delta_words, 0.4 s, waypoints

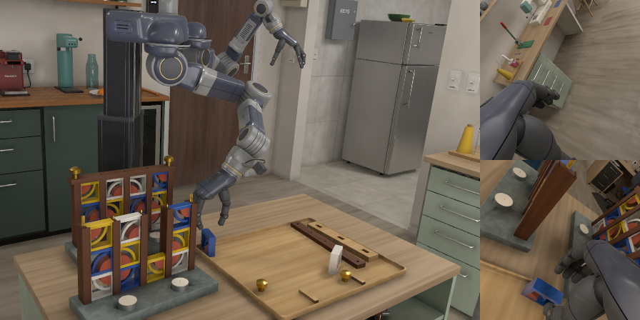R -40 511 1142, 0 100 0, -91 0 -42, 44, tips 15 17 124, 21 76 126, 4 77 125, -13 77 122, -27 79 109. L 200 160 1935, 0 100 0, -100 0 9, 96, tips 15 12 123, 21 -106 124, 4 -106 125, -13 -107 122, -28 -104 102. Base. Camera 604, 2 28 96, 100 -7 0

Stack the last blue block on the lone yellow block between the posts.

R down 13 close 1t500502500i500498500m500499500r500496500l500496500 L right 0t500500500 B500500500
